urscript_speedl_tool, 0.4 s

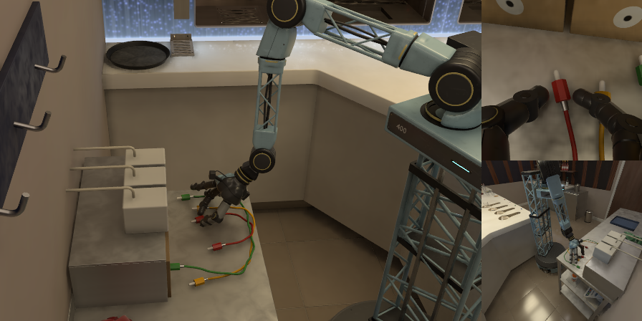R -71 1219 1466, -65 75 -14, -21 0 98, 29, tips 0 -28 175, 30 121 160, 0 24 178, -30 126 156. Base. Camera 2105, 2 56 83, 100 -4 0

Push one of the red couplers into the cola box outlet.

speedl(in_tool([-0.002, 0.000, 0.001, 0.00, 0.00, 0.00]), a=5)
rq_move(208)
set_thumb([0.000, 0.002, 0.003])
set_index([0.000, 0.005, -0.001])
set_middle([0.000, 0.005, 0.004])
set_ring([0.000, -0.001, -0.003])
set_base([0.000, 0.000, 0.000])
